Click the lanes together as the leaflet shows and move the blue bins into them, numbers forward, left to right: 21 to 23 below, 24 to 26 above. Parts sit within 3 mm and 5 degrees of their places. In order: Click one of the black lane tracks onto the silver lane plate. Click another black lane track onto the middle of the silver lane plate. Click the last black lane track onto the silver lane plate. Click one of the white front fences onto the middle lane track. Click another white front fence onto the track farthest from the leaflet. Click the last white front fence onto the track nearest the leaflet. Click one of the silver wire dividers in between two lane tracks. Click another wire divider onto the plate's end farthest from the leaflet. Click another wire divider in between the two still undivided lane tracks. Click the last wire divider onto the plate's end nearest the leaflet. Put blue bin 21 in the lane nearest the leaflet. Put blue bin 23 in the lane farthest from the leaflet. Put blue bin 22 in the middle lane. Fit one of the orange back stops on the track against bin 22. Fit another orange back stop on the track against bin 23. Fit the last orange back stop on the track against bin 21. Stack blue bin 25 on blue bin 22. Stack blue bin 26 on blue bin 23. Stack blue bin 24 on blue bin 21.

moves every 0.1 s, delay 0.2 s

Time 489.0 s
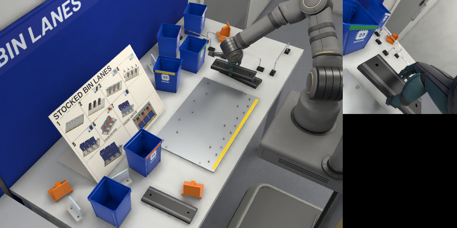C547 R561765558500600501548499588052t512506605i517570605m503571605e615671529

R477523449
R484528464500502499500
R491525480
R496519491
R498512497
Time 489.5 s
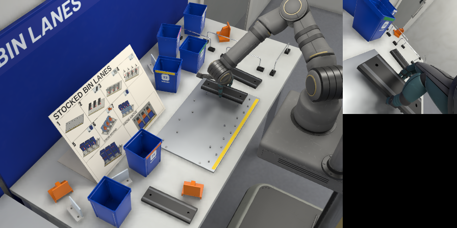C547 R551774536501600501551499586052t512506605i517570605m503571605e600678530

R500507499
R500504500
Rt503525497m500491498
hold
hold
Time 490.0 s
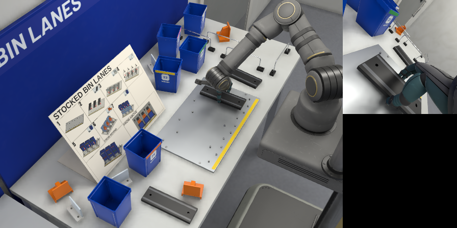C547 R551778535501600501551499586052t512506605i517570605m503571605e597682530

R499502501499501501500
R499505502
R499507502
R500508501
R500508501
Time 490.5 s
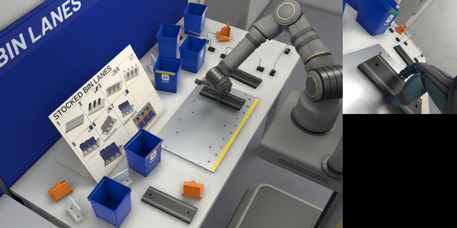C547 R551779535500600500552500586052t513505605i517570605m503571605e597683531

R500508500
R500509500t500526497
R500511500
hold
R500508500
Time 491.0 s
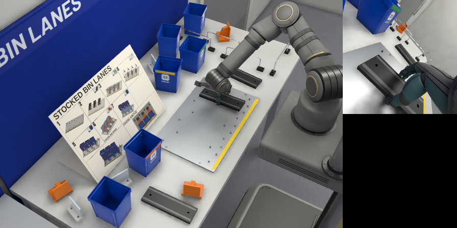C547 R550782535500600500552500586052t513505605i517570605m503570605e596685531

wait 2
R500503500
R500498500
R500493500500500500500
R500490500
R500490500
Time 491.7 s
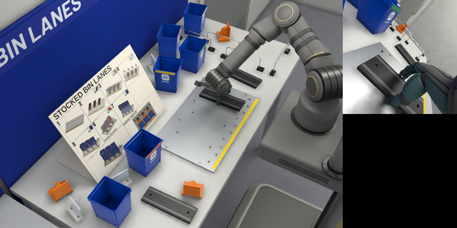C547 R550781535500600500552500585052t512505605i517570605m503570604e596685531

Rt502525497
hold
hold
hold
R501501501500500501500
R501503501501500502500
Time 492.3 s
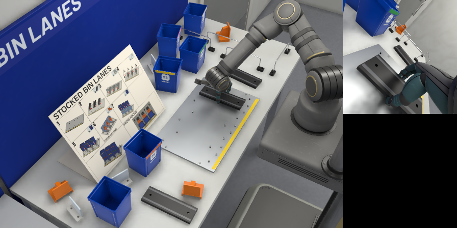C547 R550779535500600501552500586052t512505605i517570605m503571605e597683531

R501505501
R500507501
R500508500
R500508500
R500508500
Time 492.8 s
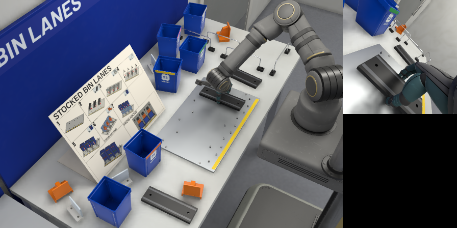C547 R550781535498600501552500586052t512505605i517570605m503571605e597683531

R500508501
hold
hold
hold
R500503500t502520498i500488498m500494499
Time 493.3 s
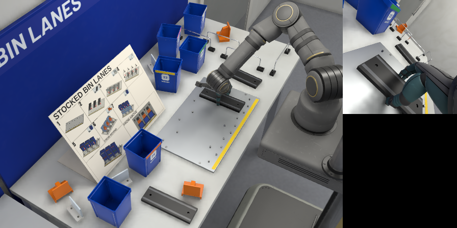C547 R551782535498600502552500586052t512505605i517570605m503570605e596685531

R500502500t501507500i500496500m500498500
R500501500t500499500i500501500m500501500
Rt500499500i500502500m500502500
R500500500t500498500i500502500m500502500
R500497500t500498500i500502500m500503500
R500486501t500495500i500507500m500508500
R502473504t500491500i500512500m500512501
R510466516500501500500t500494500i500510500m500509501
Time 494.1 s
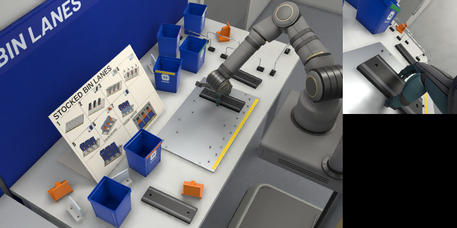C547 R551782535498600501552500585059t512502605i517573605m503573604e596685531

R519467530500502500500
R528476545499504500500
R533484554499504499500
R536491559499505499500m501500500
R537494560500505499500e530492499
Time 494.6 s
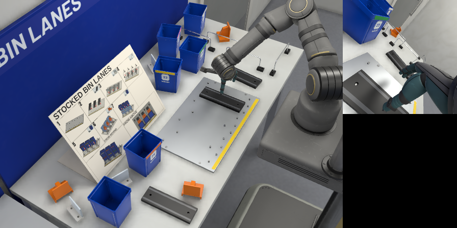C547 R557771545498600501554500584076t512495605i517584605m503583606e605677531

R536499559500505499500e525497500
R533504554500504499500
R526514542500503499500
R518521528500502500500
R510519515
